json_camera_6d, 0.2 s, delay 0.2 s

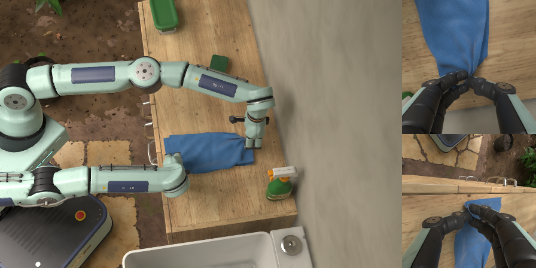R -87 120 1789, -2 -5 100, -16 -98 -6, 0, tips 0 -6 173, 15 9 176, -15 9 176. L 176 18 1819, -1 45 89, -3 -89 45, 0, tips 0 6 173, 15 -10 176, -15 -10 176. Camera 2509, 1 -44 -90
{"right": {"position": [-0.087, 0.120, 1.789], "rotation": [-0.986, 0.165, -0.010, -0.164, -0.985, -0.056], "gripper": 0.000, "thumb": [0.000, -0.006, 0.173], "index": [0.015, 0.009, 0.176], "middle": [-0.015, 0.009, 0.176]}, "left": {"position": [0.176, 0.018, 1.819], "rotation": [-1.000, 0.019, -0.025, -0.028, -0.894, 0.446], "gripper": 0.000, "thumb": [0.000, 0.006, 0.173], "index": [0.015, -0.010, 0.176], "middle": [-0.015, -0.010, 0.176]}}

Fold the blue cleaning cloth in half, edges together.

{"right": {"position": [-0.093, 0.101, 1.799], "rotation": [-0.986, 0.165, -0.010, -0.164, -0.985, -0.056], "gripper": 0.000, "thumb": [0.000, 0.014, 0.162], "index": [0.015, -0.010, 0.167], "middle": [-0.015, -0.009, 0.168]}, "left": {"position": [0.165, -0.015, 1.829], "rotation": [-0.998, 0.047, -0.038, -0.059, -0.895, 0.443], "gripper": 0.000, "thumb": [0.000, -0.014, 0.162], "index": [0.015, 0.009, 0.167], "middle": [-0.015, 0.009, 0.167]}}
